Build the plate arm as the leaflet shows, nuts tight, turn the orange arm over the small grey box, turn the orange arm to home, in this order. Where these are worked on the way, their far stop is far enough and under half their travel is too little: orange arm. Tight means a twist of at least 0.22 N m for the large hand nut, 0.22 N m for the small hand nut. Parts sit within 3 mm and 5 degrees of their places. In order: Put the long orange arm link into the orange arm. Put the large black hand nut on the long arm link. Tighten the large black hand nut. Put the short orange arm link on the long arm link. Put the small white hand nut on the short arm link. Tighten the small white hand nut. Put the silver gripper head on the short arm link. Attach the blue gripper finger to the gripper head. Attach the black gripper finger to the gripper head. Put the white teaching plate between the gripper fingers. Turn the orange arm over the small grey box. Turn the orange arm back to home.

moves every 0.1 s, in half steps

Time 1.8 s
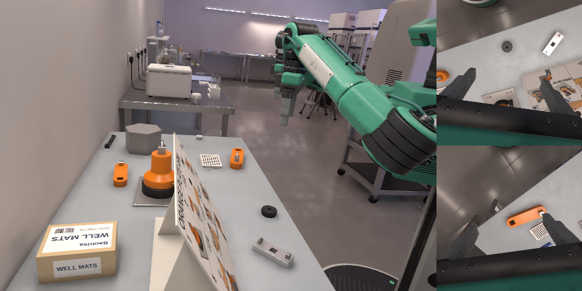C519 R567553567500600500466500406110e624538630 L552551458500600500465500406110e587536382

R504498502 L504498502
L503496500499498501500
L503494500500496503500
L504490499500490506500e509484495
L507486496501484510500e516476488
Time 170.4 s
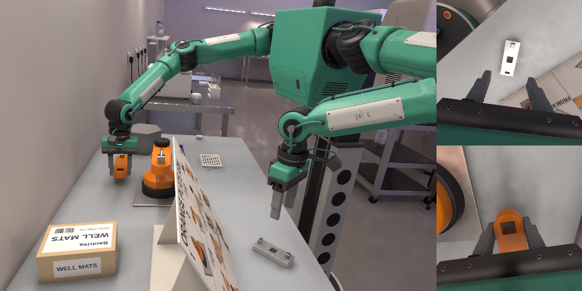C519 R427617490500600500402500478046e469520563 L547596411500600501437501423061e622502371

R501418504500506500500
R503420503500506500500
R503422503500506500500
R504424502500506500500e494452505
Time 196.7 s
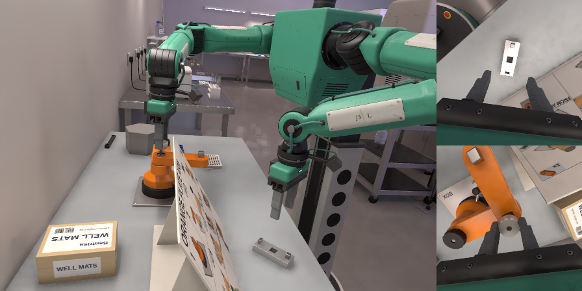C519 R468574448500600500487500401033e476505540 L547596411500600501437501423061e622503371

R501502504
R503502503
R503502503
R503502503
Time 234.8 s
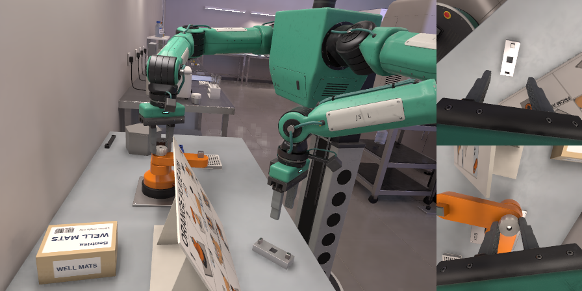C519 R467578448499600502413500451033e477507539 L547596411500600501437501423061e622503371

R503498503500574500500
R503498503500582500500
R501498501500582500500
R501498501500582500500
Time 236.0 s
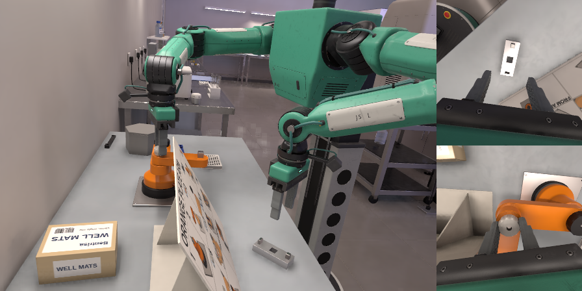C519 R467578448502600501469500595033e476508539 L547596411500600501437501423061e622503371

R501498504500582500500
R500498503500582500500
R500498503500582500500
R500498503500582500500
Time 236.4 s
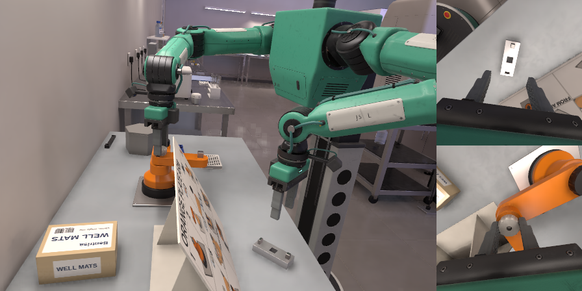C519 R467578448502600500527500596033e476508540 L547596411500600501437501422061e622503371

R501498504500584500500
R501498504501584501500
R503498503501582501500
R503498503500564500500
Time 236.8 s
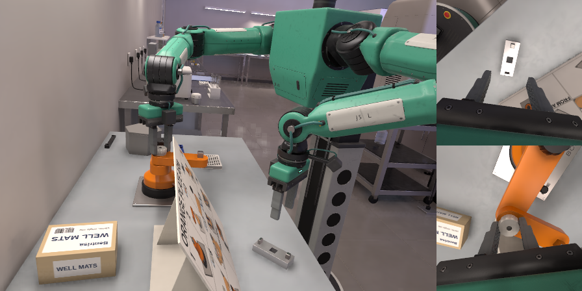C519 R467578448501600499577500564033e476508540 L547596410500600501437501422061e622503371

R503498503500532500500
hold
hold
R503498503500500500518
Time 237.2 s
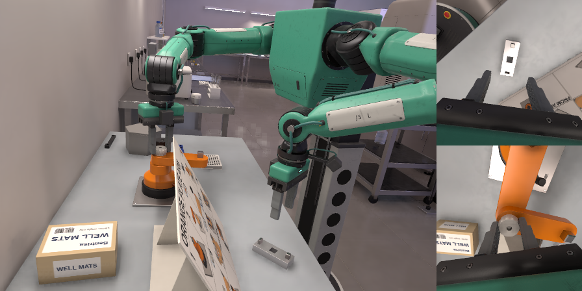C519 R467578448501600499585500553033e476508540 L547596411500600501437501423061e622503371

hold
hold
hold
hold
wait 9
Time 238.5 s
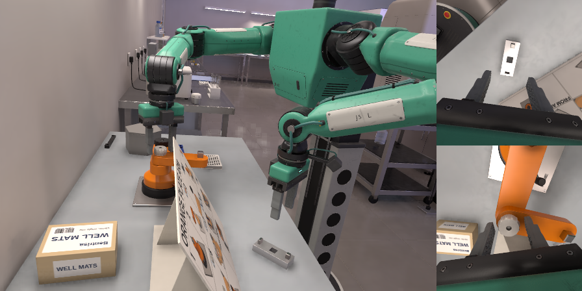C519 R467578448501600499585500553051e476508540 L547596411500600501437501423061e622503371

R500498503500486500500
R501498504500462500500
R503498503500444500500
R503498503500436500500
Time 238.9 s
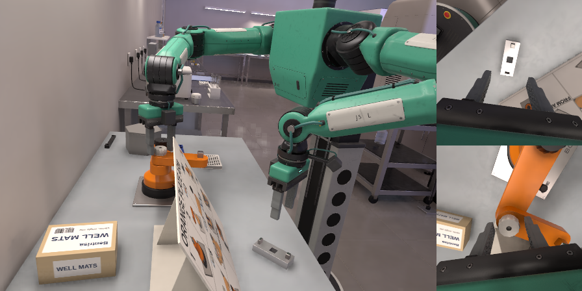C519 R467578448501600499571499571051e476508540 L547596411500600501437501423061e622503371

R501498504500436500500
R501498504500436500500
R501496504500436500500
R501496504500436500500
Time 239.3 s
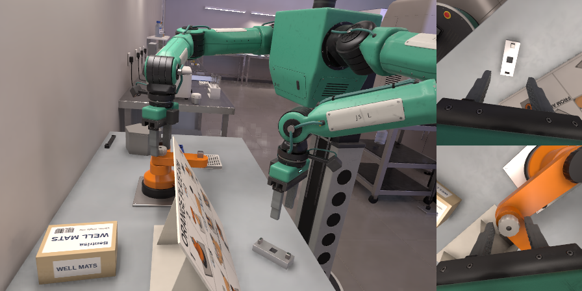C519 R467578448502600500531499595051e476508540 L547596411500600501437501423061e622503371

R501498504499436501500
R501498501499436501500
R501498501500436500500
R501498501500436500500
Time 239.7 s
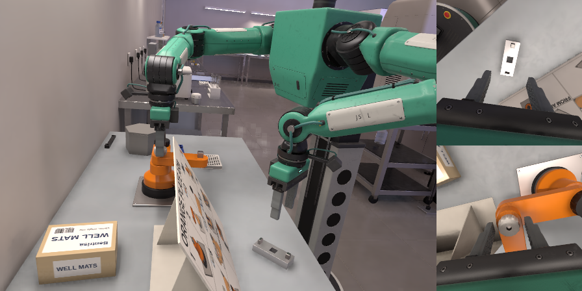C519 R467578448501600501485499599051e476508539 L547596411500600501437501423061e622503371

R501498504500436500500
R501498504500438500500
R501498504500438500500
R503498503500436500500
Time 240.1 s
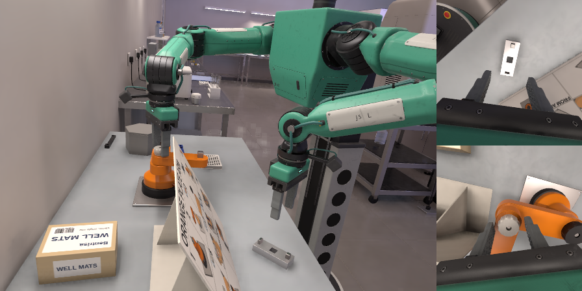C519 R467578448501600501442499582051e476508539 L547596411500600501437501423061e622503371

R503498503500436500500
R501498501500436500500
R501498501499436499500
R501496504499436499500
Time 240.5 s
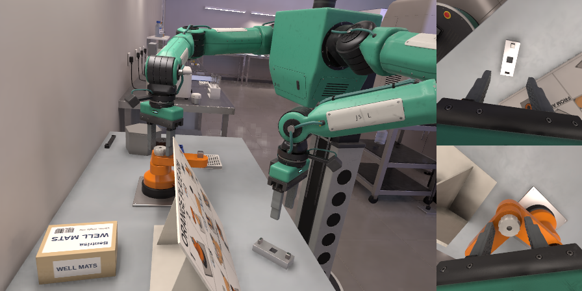C519 R467578448500600502412500547051e477508539 L547596411500600501437501423061e622503371

R501498504500436500500
R501498504500436500500
R503498503500436500500
R501498501500436500500
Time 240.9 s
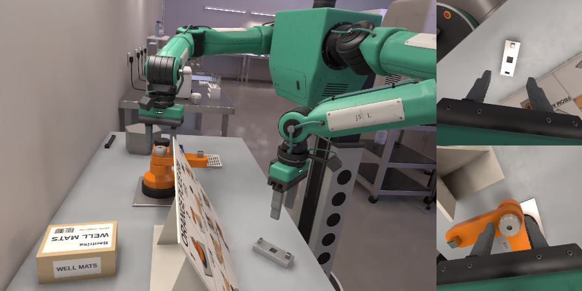C519 R467578448500600502400500502051e477507539 L547596411500600501437501423061e622503371

R501498501500436500500
R501498504500438500500
R501496504500438500500
R500496503500450500500
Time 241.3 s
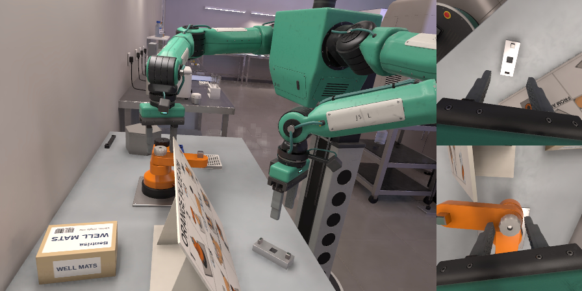C519 R467578448499600502409500457051e477507539 L547596411500600501437501423061e622503371

R501498501500474500500
hold
hold
hold
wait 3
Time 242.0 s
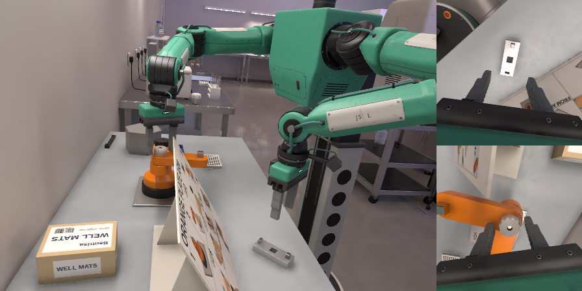C519 R467578448499600502415500447051e477507539 L547596411500600501437501423061e622503371

R501498504499500501495
hold
R500496503500500500495
R501496501
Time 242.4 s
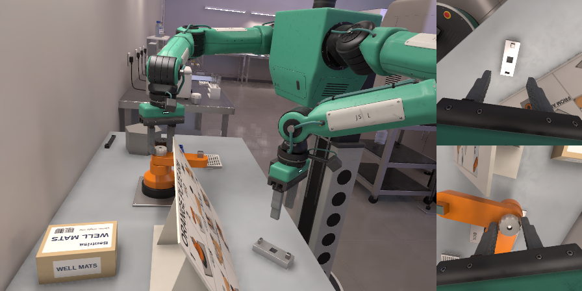C519 R467578448499600502415500447041e476507539 L547596411500600501437501423061e622503371

R503498503500500500495
R503498503
R501498504500500500495
hold
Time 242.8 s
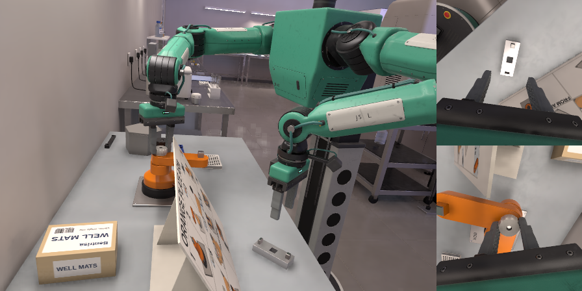C519 R467578448499600502415500447033e477507539 L547596410500600501437501423061e622503371

R501498504500500500495
hold
hold
hold
hold
hold
hold
R501498501
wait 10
R503498503
hold
hold
R503498503500518500500
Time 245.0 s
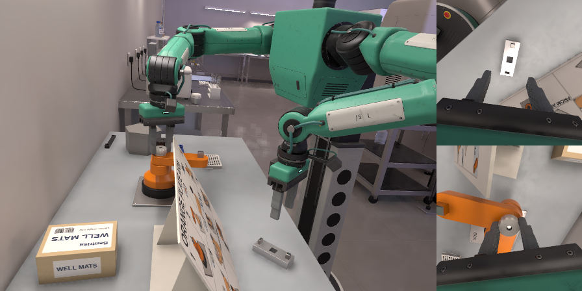C519 R467578448499600502414500448033e477507539 L547596411500600501437501423061e622503371

R503498503500550500500
R503498503500574500500
R503498503499582501500
R503498503499582501500
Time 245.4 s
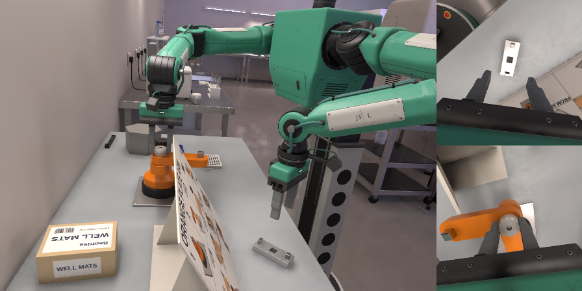C519 R467578448500600502400500498033e477507539 L547596411500600501437501423061e622503371

R503498503500582500500
R501498504500582500500
R501498504499582501500
R501498504499582501500
